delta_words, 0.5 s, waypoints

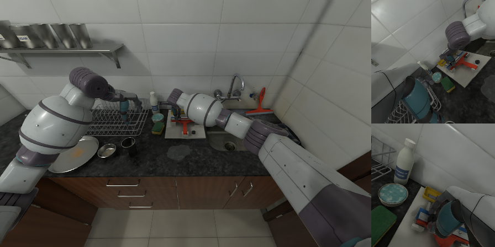R -64 572 706, -1 100 -1, 10 1 100, 17, tips 21 41 153, 34 81 154, 9 76 154. L -273 400 508, 0 100 0, -26 0 -97, 86, tips 21 -5 153, 30 -111 155, 6 -112 154. Base. Head 0 42. Camera 644, 0 67 74, 100 0 0

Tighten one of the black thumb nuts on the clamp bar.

R left 2 down 1 cw 11 tipright 1 open 2t500499500i500501500m500501500 L right 0 open 1t500500500i500500500m500500500 B500500500
